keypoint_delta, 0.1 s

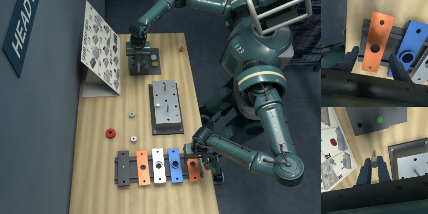R -58 1029 949, 0 100 0, 100 0 9, 14. L 199 1122 489, 0 100 0, -100 0 -9, 66. Base. Camera 1179, 4 83 56, 100 -5 0

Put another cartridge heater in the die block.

R534500444513500501485500499 L500500500500500500500500500
